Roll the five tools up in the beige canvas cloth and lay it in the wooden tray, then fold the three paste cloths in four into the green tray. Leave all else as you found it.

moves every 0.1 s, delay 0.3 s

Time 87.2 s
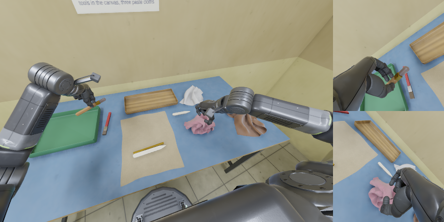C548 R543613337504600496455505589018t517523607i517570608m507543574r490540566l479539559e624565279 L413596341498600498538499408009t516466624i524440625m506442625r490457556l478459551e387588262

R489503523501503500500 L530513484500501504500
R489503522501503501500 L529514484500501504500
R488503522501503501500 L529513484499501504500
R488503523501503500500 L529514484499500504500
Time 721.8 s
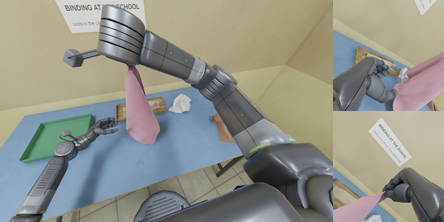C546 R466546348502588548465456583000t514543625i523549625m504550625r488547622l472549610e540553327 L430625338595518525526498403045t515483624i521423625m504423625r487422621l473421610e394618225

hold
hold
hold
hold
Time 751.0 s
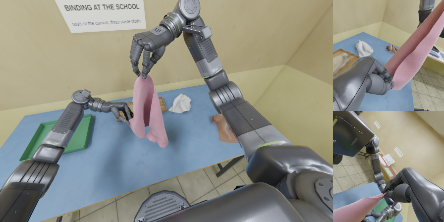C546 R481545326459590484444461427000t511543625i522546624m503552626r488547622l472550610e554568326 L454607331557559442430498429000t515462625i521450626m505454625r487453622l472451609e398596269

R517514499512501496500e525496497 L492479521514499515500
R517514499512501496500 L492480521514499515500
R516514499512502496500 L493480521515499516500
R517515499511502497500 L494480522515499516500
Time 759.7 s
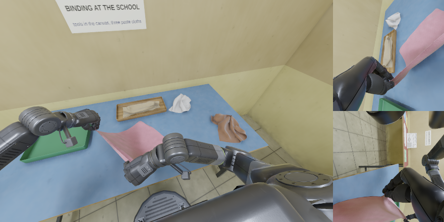C546 R466623281453578542436503423000t511544625i522547624m503552626r488547622l472549610e570620290 L410617327475595519438499422000t516462625i521450626m504454625r487453622l472451609e368579234

hold
hold
R508503505499500501500 L507503506500499502500
R516507513498500502500 L516508514500499503500
R526513523497500504500 L528514524500500506500
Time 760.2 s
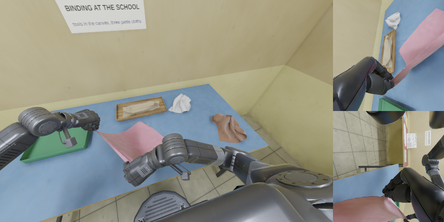C546 R466623281453578542436502423000t511544625i522547624m503552626r488547622l472549610e570620290 L410617327475595519438499422000t516462625i521450626m504454625r487453622l472451609e368579234

R531515529496500506500 L534516531499501508500
R533515533494500507500e552477489 L537516535498501510500
R532512535492500507500e544477490 L535515537498500511500
R530513535491500508500 L532516536498501512500
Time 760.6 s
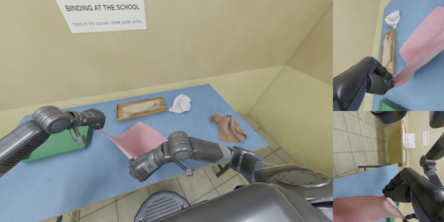C546 R472626287450577540436498423000t511544625i522547624m503552626r488547622l472550610e586615288 L417621333470594518438496422000t516461625i521450626m504454625r487453622l472451609e374584247

R529515535490500508500 L531520536498501512500
R528521533490500508500 L529524534498501511500
R526525531491500508500 L529528533498502511500
R524529527491500507500 L527533529498502510500
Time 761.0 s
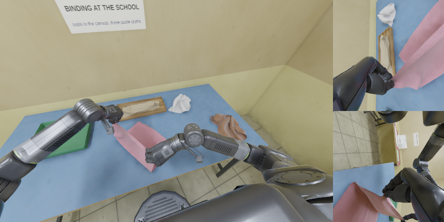C546 R483631300442575532437483424000t511543625i522547624m503552626r488547622l472549610e600607283 L429628347457589515439484423000t516461625i522450626m504453625r487453622l472451609e388588265

R521530524492500507500 L526536527498502509500
R517530520493500506500 L521534523499501508500
R514527517494500505500 L516529520499501506500
R511520512495500503500 L510522514499501504500
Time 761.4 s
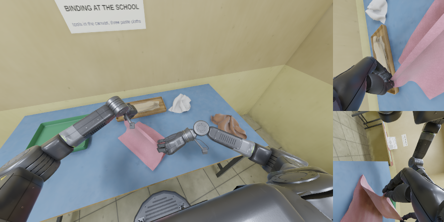C546 R492640311435572523439469427000t511543625i522547624m503552626r488547622l472549610e602607280 L439637359446583513440473424000t516461624i522450626m504453625r487453622l472451609e401590275

R507512507497501502500 L506515509499501503500
R504506502 L502507504
R501502499
hold
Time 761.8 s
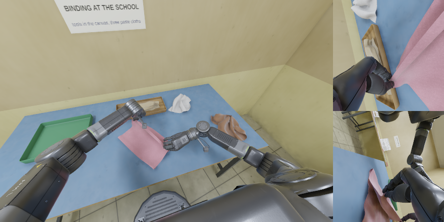C546 R499651318429568516442457431000t511543625i522547624m503552626r488547622l472549610e597612277 L446650367438578511442465426000t516461624i521450626m504453626r487453622l472451609e418592283

hold
hold
R502503502499499500500 L501504501500500501500
R504507507498499501500 L504510503
R505509509498500501500 L506513505499501502500
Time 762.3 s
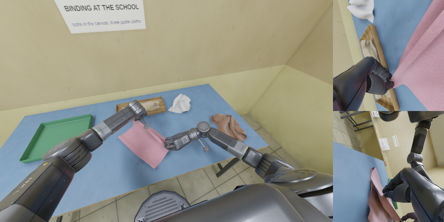C546 R499652319429568517442456431000t511543625i522547624m503552626r488547622l472549610e597612277 L447651368438577512442465426000t516461624i521450626m504453626r487453622l472451609e419593283

R505509509499500501500 L506512506
R505510508499500501500 L506511505499501502500
R505510508498500501500 L505511504
R503506505 L504507502500500501500
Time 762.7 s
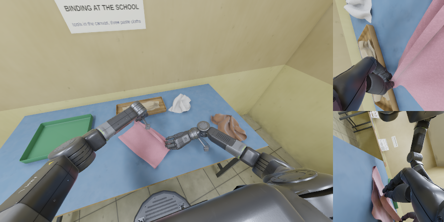C546 R501655322428567515443454432000t512543625i522547624m503552626r488547622l472549610e594614279 L448655370436576511443463427000t516461624i521450626m504453626r487453622l472451609e425593285

hold
L500499499
hold
hold
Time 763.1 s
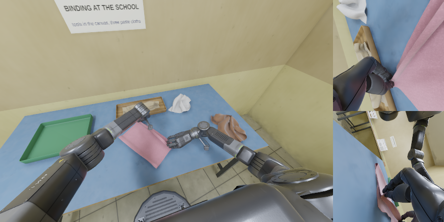C546 R503659325427567513444452433000t512543625i522547624m503552626r488547622l472549610e592615280 L450659372435575511443461427000t516461624i521450626m504453626r487453622l472451609e430593286

hold
hold
R498499499 L498499499
hold
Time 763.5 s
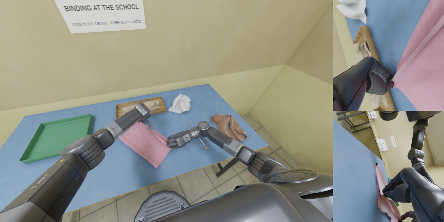C546 R503659325427567513444452433000t512543625i522547624m503552626r488547622l472549610e592615280 L450659372435575511443461427000t516461624i521450626m504453626r487453622l472451609e430593286

hold
hold
hold
hold
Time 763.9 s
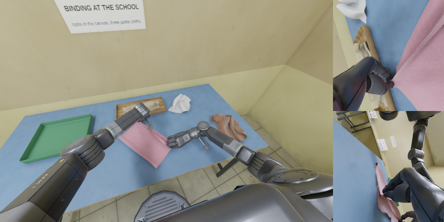C546 R502659325427567513444452433000t512543625i522547624m503552626r488547622l472549610e592615280 L450659372435575511443461427000t516461624i521450626m504453626r487453622l472451609e430593286

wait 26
R501499501t505516494i498494497m501495497r500501500 L502499501t501485495i499510496e503495503
R503498504t504506497i499501500m501501499r499506500l499505500 L504498503t500493497i499503498m500497499r500494501l499494501e506493505
R505498505t504492499i500512501m501510499r499518502l499513500 L505498504t500505499i500491500m499485501r500487500l499486501e508492506
R505498505t504485500i500518502m500514500r500518500l500516500 L504498504t499512500i499490499m500482500r500484501l500484500e508493505
R504498504t505484500i499520500m500513500r501512499 L503499503t500514501i499485500m500484500r501489499l500489499
R503497505t502487500i499515499m500509500r501506498l500507500 L503498503t500509501i500489500r500491500l501492499
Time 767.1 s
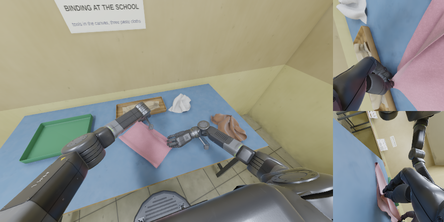C546 R503658326427567513444452433000t511541624i521548625m504555625r487553622l471554610e592614280 L451659373435575511443461427000t515460624i522447626m504449625r487448622l472445610e432591287

R502497503t500496500i500505500m500503500l501504500 Li500494500m500497500r500495499
Rm500499500 Li500499500
Ri500498500
Rm500499500
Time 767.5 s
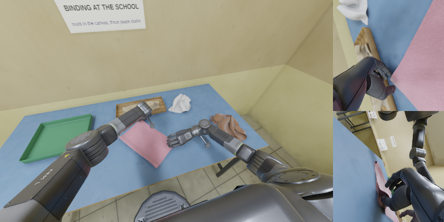C546 R505658328427567513444452433027t516526624i521568625m504568625r488566621l472566610e592614281 L452659374435575511443461427024t515473624i521433625m504433625r488435622l472433609e434590288

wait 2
R505491503503500498500 L504491502502500498500
R510481506506500496500 L507481504504500495500e490489504
R511466505510500492500e526476504 L506466502505499491500
R506456499512500490500 L500458497506498488500
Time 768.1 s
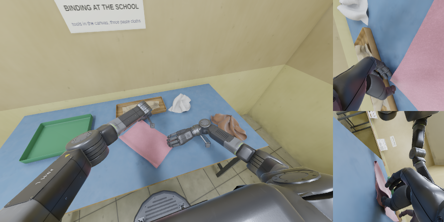C546 R505658328427567513444452433025t515527625i521566625m504566625r488567621l473568610e592614281 L453659374435575511443461427025t515473625i521433626m504433625r487433621l472432609e434590288

R500452496513500490500 L495456493505498487500
R496456495511500492500 L492461492504498489500
R495467496508500494500 L494470494502499491500
R497478498505500496500 L496479496502499494500
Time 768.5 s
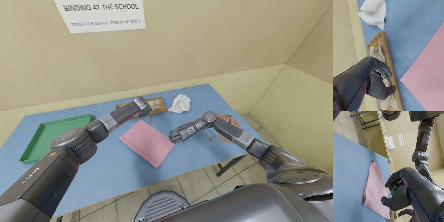C546 R509643330436573525439471426025t515527625i521566625m504566625r488567621l473568610e602604283 L454645375446583516440476424025t515473625i521433626m504433625r487433621l472432609e420585287

R499489499503500498500 L498489498
hold
R499499498500500500500
hold
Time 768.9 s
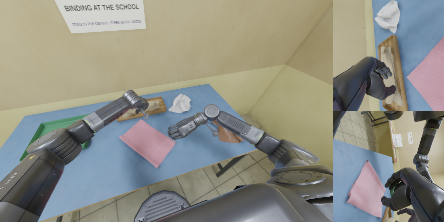C546 R508633330441574531437481425025t515527625i521566625m504566625r488567621l473568610e606599285 L453636374454587518439484422025t515473625i521433626m504433625r487433621l472432609e414583286

R499499498
hold
hold
R497499501498503498500t500495500i500506500m500506500r500506500l500506500 L498498494500497497500t500505500i500495500m500495500r500495500l500494500
R494500504496506496500t500489500i500511500m500511500r500511500l500512500 L496498489501493494500t500511500i500490500m500490500r500489500l500489500
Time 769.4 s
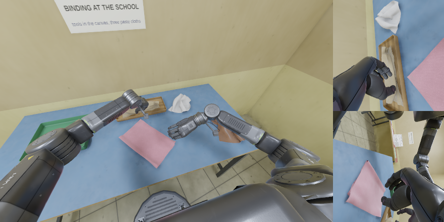C546 R508633329441574531437481425025t515527625i521566625m504566625r488567621l473568610e606599284 L453636374454587518439483422025t515473625i521433626m504433625r487433621l472432609e414583286

R491500507493509494500t500484500i500516500m500516500r500513501l500515500 L492497483501489491500t500516500i500485500m500485500r500485500l500485500
R489501510491511493500t500484500i500515500m500515500r500514500l500515499 L489497480501486489500t500516500i500484500m500484500r500486500l501487500
R489501511490513492500r500511500 L488496478501484487500r500490500
R489500512490514492500m500505500 L488497477501484487500r500494500e478509482
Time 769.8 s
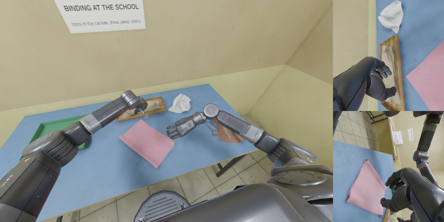C546 R506634331446578531431480430044t515517625i521577625m504577625r488577621l472579610e604599286 L452636370458590515445488418043t515482625i521424626m504424626r487423621l472421609e410585283

R489500511490514492500l500502500 L488497476502484488500l500498500e478508481
R489500511490513492500l500500501 L487497476502484488500l499498500
R488501512491513492500l500501500 L488497477501484488500l499498500
R489501512491513492500 L488497477501485487500
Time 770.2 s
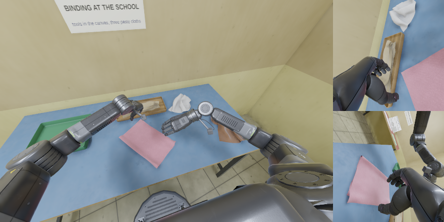C546 R503635336461588527418480447064t515507625i521586625m504586625r488587621l472589609e601599291 L449635361472595509462498407065t515493625i521413626m504413625r487413621l473413609e401589276

R489501512490513492500 L489497477501485488500
R489500512490514492500e486496516 L488498477501484488500
R488500511490514492500 L489498477501484488500
R490501511491513492500 L489498477501485488500
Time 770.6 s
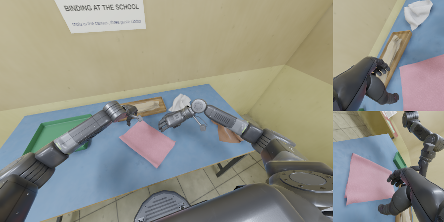C546 R499636341475595520408483465065t515506625i521586625m504587625r488588621l473588610e595599297 L445635352487599507483505402065t515493625i521413626m504413625r487413621l472411609e394594267

R489501511490513492500 L490498477501485488500
R489502512490513492500 L491499477502484488500
R487504511491514494500 L495504477501483490500
R486507509492514496500 L501509479501483492500
